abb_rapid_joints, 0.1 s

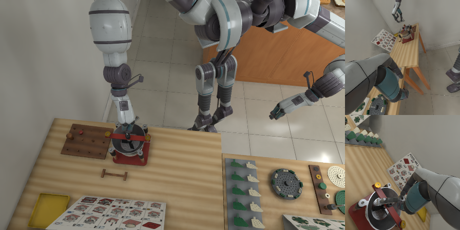R joints 45 142 -88 130 139 4 -47, 191 -701 274, 0 -21 -98, 99 -14 3, 9, tips 22 37 153, 24 76 155, 9 56 79. L joints 76 52 -75 132 85 -59 -15, 414 24 225, -2 -2 -100, 2 100 -2, 23, tips 21 -28 153, 22 -88 154, 9 -54 93. Torso joints 548. Base. Camera 646 -708 1113, -44 23 -87, 42 91 3
T_ROB_R: MoveAbsJ [45.2,142.0,-87.8,130.3,138.9,3.9,-47.1], vmax, fine, tool0;
T_ROB_R: g_MoveTo 8.7;
T_ROB_R: Set_thumb [21.9,37.1,153.2];
T_ROB_R: Set_index [23.7,76.5,154.6];
T_ROB_R: Set_middle [8.9,55.8,78.6];
T_ROB_L: MoveAbsJ [75.5,51.7,-75.2,132.4,84.9,-59.5,-15.3], vmax, fine, tool0;
T_ROB_L: g_MoveTo 23.1;
T_ROB_L: Set_thumb [21.5,-27.9,153.0];
T_ROB_L: Set_index [22.1,-88.5,154.2];
T_ROB_L: Set_middle [8.6,-54.3,92.9];
Set_torso [548.4];
Set_base [0.0,0.0,0.0];

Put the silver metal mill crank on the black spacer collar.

T_ROB_R: MoveAbsJ [50.9,139.0,-90.8,127.3,136.1,-0.4,-48.2], vmax, fine, tool0;
T_ROB_R: g_MoveTo 0.0;
T_ROB_R: Set_thumb [23.2,46.8,150.9];
T_ROB_R: Set_index [25.2,66.9,151.8];
T_ROB_R: Set_middle [8.9,55.0,79.1];
T_ROB_L: MoveAbsJ [75.5,51.6,-75.3,132.5,84.8,-59.5,-15.2], vmax, fine, tool0;
T_ROB_L: g_MoveTo 23.3;
T_ROB_L: Set_thumb [21.3,-27.6,153.1];
T_ROB_L: Set_index [21.8,-88.5,154.2];
T_ROB_L: Set_middle [8.5,-54.2,92.6];
Set_base [0.0,0.1,0.0];
